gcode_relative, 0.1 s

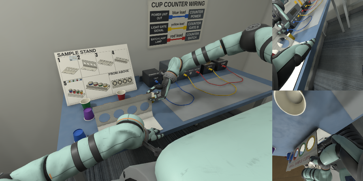R 506 -52 112, 0 100 -6, -56 -5 -83, 5, tips 14 26 104, 13 52 105, 6 37 57. L 331 31 -4, -11 -5 -99, -69 72 4, 25, tips 46 -87 62, 22 -120 81, 4 -129 86. Base. Camera 53 185 444, 80 -31 -51, -38 -93 -4

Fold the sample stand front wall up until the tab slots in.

T1 G91 G1 X-0.4 Y0.9 Z-0.7 A-0.2 B-1.6 C0.5 S5.2
T2 G91 G1 X0.0 Y0.0 Z0.0 A0.0 B0.0 C0.0 S9.9
